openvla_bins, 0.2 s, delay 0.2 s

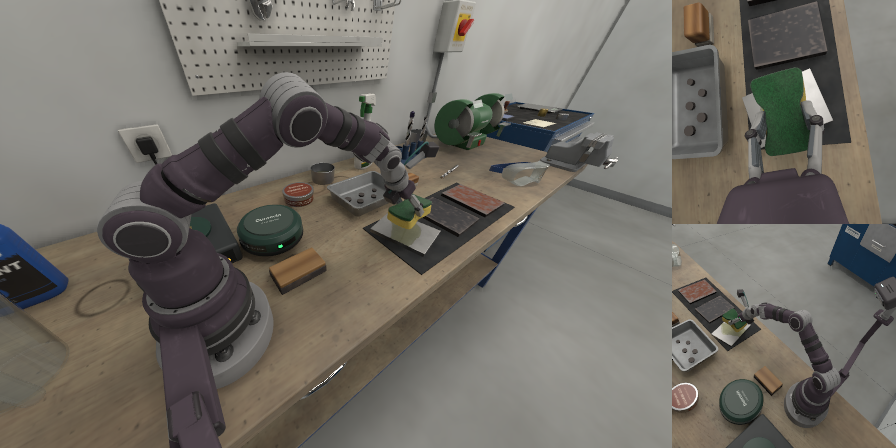R 172 -42 529, 46 39 80, 67 44 -60, 44. Camera 399, 0 -78 -62

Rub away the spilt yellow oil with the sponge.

128 129 130 128 128 128 116
